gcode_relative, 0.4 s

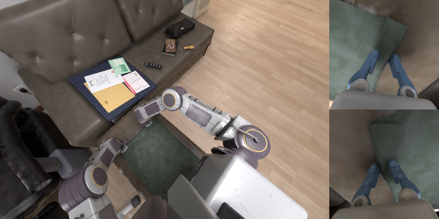R 412 -100 30, 0 0 -100, -100 0 0, 17. L 411 107 29, 0 0 -100, 100 0 0, 19. Base. Camera 198 -41 794, 24 -27 -93, -74 -68 0

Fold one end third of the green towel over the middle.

T1 G91 G1 X31.8 Y0.6 Z4.9 A-0.1 B0.2 C0.0 S30.3
T2 G91 G1 X32.1 Y-0.1 Z4.8 A0.1 B0.1 C0.0 S30.5
